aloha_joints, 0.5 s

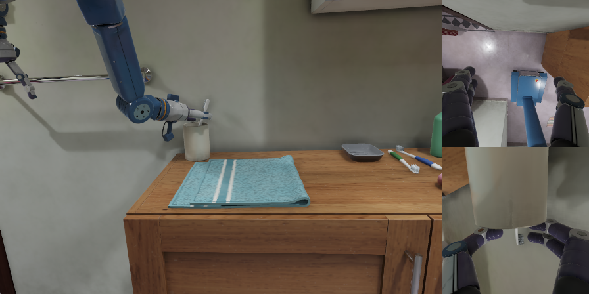R joints 109 -8 77 -125 -53 66, 776 -294 125, 79 -56 -26, 58 82 -1, 36, tips 0 -28 130, 12 26 131, -12 26 131. L joints 131 0 65 0 -65 90, 659 225 220, 0 0 -100, 0 -100 0, 126, tips 0 75 145, 12 -74 147, -12 -74 147. Torso joints 737. Camera -153 -452 267, 96 11 -25, 10 -99 -5
[2.290, 0.001, 1.138, 0.000, -1.135, 1.568, 1.00, 0.000, 0.075, 0.145, 0.012, -0.074, 0.147, -0.012, -0.074, 0.147, 1.895, -0.147, 1.347, -2.188, -0.930, 1.156, 0.29, 0.000, -0.028, 0.130, 0.012, 0.026, 0.131, -0.012, 0.026, 0.131, 0.737]

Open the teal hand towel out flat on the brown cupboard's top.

[2.292, 0.002, 1.141, 0.000, -1.133, 1.567, 1.00, 0.000, 0.075, 0.145, 0.012, -0.074, 0.147, -0.012, -0.074, 0.147, 1.948, -0.188, 1.442, -2.172, -0.954, 1.199, 0.29, 0.000, -0.028, 0.130, 0.012, 0.027, 0.130, -0.012, 0.026, 0.130, 0.737]
